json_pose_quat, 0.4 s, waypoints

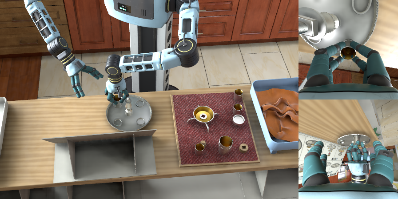R 454 -80 111, 16 69 -71, -97 22 0, 112, tips 19 -66 131, 19 66 131, -19 66 131, -19 -66 131. L 438 45 53, 0 1 -100, 62 -78 -1, 9, tips 19 12 130, 19 -14 130, -19 -15 130, -19 14 130. Base. Camera 1494 603 1525, -58 -22 -78, -36 93 0
{"right": {"position": [0.454, -0.080, 0.111], "rotation": [0.301, -0.576, 0.722, 0.238], "gripper": 0.112, "thumb": [0.019, -0.066, 0.131], "index": [0.019, 0.066, 0.131], "middle": [-0.019, 0.066, 0.131], "ring": [-0.019, -0.066, 0.131]}, "left": {"position": [0.438, 0.045, 0.053], "rotation": [0.003, -0.944, -0.329, -0.001], "gripper": 0.009, "thumb": [0.019, 0.012, 0.130], "index": [0.019, -0.014, 0.130], "middle": [-0.019, -0.015, 0.130], "ring": [-0.019, 0.014, 0.130]}, "base": [0.000, 0.000, 0.000]}

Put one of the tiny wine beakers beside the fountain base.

{"right": {"position": [0.454, -0.079, 0.111], "rotation": [0.301, -0.576, 0.722, 0.237]}, "left": {"position": [0.438, 0.045, 0.052], "gripper": 0.008, "thumb": [0.019, 0.013, 0.130], "index": [0.019, -0.015, 0.130], "middle": [-0.019, -0.016, 0.130], "ring": [-0.019, 0.015, 0.130]}}
